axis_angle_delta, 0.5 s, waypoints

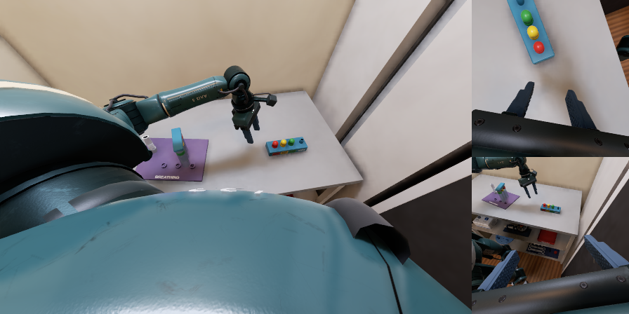R 254 -339 389, 48 66 -58, 87 -44 22, 110. L 482 205 109, 11 -28 -95, -99 -13 -7, 54. Base. Head 32 56. Camera 90 38 575, 48 30 -83, 52 -85 0

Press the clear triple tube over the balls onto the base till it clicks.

right position: 0.0 0.0 0.0
left position: -10.4 13.6 4.0; rotation: 0.12 0.07 -0.99 32.5
base: 0.0 0.0 0.0
head: -0.1 0.0
